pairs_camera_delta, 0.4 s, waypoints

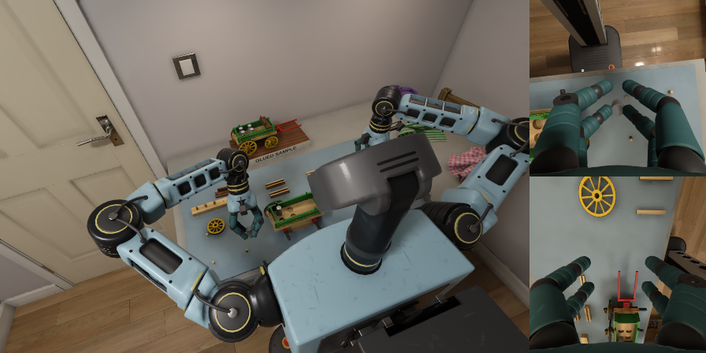R 352 -55 884, 9 67 74, 35 67 -65, 64, tips 19 -40 131, 19 41 131, -19 40 131, -19 -40 131. L -48 160 783, 17 91 38, -97 22 -8, 10, tips 19 13 131, 19 -13 131, -19 -14 131, -19 14 131. Base. Camera 1629, -8 -67 -74

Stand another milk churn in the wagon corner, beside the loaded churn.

R: position x=+1 y=+0 z=+0 rotation rx=+0.0 ry=-0.1 rz=+0.1 grip=-1 thumb thumb_x=+0 thumb_y=-1 thumb_z=+0 index index_x=+0 index_y=+0 index_z=+0 ring ring_x=+0 ring_y=-1 ring_z=+0 | L: position x=+87 y=-64 z=+15 rotation rx=+1.7 ry=+16.6 rz=+15.4 grip=-1 thumb thumb_x=+0 thumb_y=+0 thumb_z=+0 index index_x=+0 index_y=+0 index_z=-1 middle middle_x=+0 middle_y=+6 middle_z=-2 ring ring_x=+0 ring_y=-6 ring_z=-2 | base forward=+0 left=+0 turn_left=+0.0
